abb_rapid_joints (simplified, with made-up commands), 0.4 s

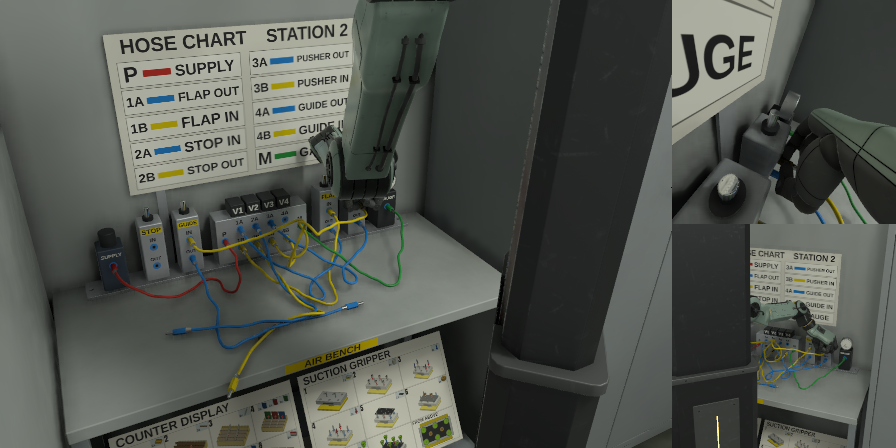R joints 62 29 54 -36 -62 90, 307 -641 86, 19 -19 -96, -72 -70 0, 0, tips 19 45 128, 24 68 131, 8 54 75, -14 52 67. Torso joints 823. Base. Camera -58 642 733, 28 -84 -46, -95 -32 0
MoveAbsJ [62.4,28.9,53.9,-35.6,-61.9,89.9], v10, fine, tool0;
g_MoveTo 0.0;
Set_thumb [19.0,45.2,127.9];
Set_index [24.3,68.4,131.5];
Set_middle [8.3,54.5,75.1];
Set_ring [-13.5,51.6,66.7];
Set_torso [822.9];
Set_base [0.0,0.0,0.0];

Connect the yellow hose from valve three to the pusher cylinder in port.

MoveAbsJ [62.9,27.4,56.8,-34.8,-62.3,88.2], v30, fine, tool0;
Set_thumb [19.1,44.8,128.3];
Set_index [24.3,68.1,132.5];
Set_middle [8.3,54.4,74.3];
Set_ring [-13.6,52.0,66.3];
Set_base [0.6,0.0,0.1];
